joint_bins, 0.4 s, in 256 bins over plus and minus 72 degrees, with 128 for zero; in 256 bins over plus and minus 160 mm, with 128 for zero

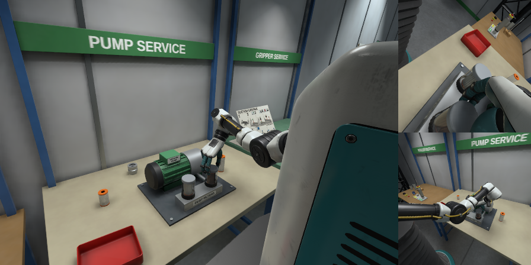R joints 49 23 48 53 -108 -100, 521 -347 133, 1 1 -100, -6 100 0, 49, tips 18 15 124, 24 78 126, 5 79 126, -10 43 56, -22 42 51. Torso joints 453. Base. Camera 8 216 593, 69 -64 -35, -67 -74 4

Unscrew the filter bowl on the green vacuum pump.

131 127 123 126 128 123 90 126 127 129 128 128 128 128 128 128 128 128 128 128 128 128 128 128 128 128
